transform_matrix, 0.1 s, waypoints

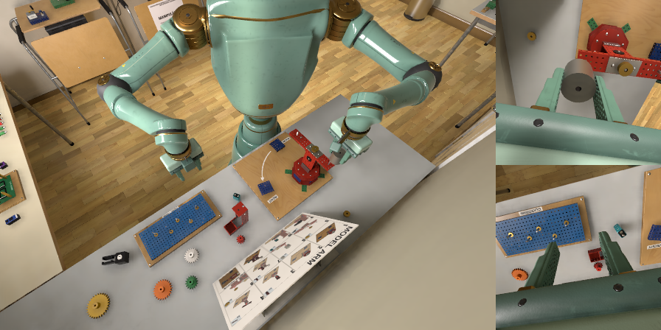R 446 -281 232, 0 0 -100, -55 84 0, 53. L 445 194 272, 0 0 -100, -89 -46 0, 38. Base. Camera 821 -110 913, -49 2 -87, 7 100 -1
right matrix: -0.838 -0.546 -0.003 0.446 -0.546 0.838 0.002 -0.281 0.001 0.004 -1.000 0.232; gripper: 0.053
left matrix: 0.463 -0.887 0.002 0.445 -0.887 -0.463 0.001 0.194 0.000 -0.002 -1.000 0.272; gripper: 0.038
base: 0.000 0.000 0.000

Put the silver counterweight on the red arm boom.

right matrix: -0.846 -0.534 -0.003 0.446 -0.534 0.846 -0.001 -0.281 0.003 0.001 -1.000 0.232
left matrix: 0.389 -0.921 -0.002 0.436 -0.921 -0.389 0.000 0.190 -0.001 0.002 -1.000 0.268; gripper: 0.028
base: 0.000 0.000 0.001
